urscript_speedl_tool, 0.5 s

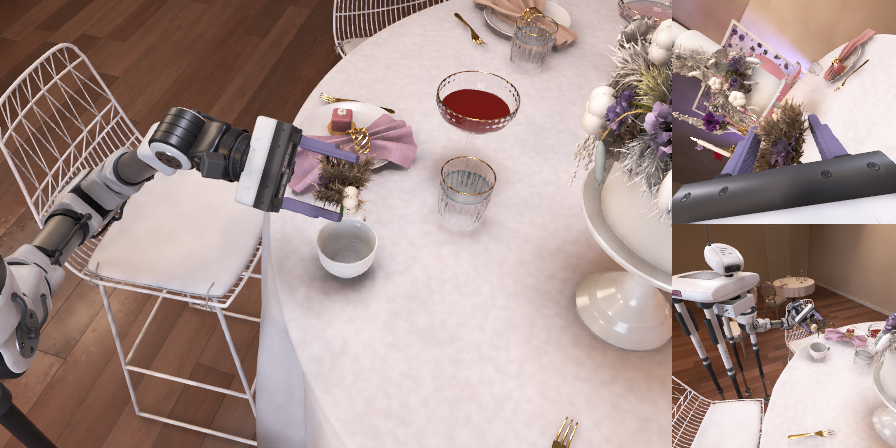R 8 520 515, 93 2 -36, -28 67 -68, 63. Camera 715, 0 75 66, 100 -1 0

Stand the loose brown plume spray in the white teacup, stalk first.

speedl(in_tool([-0.073, 0.046, 0.029, 0.27, -0.14, -0.16]), a=5)
rq_move(127)
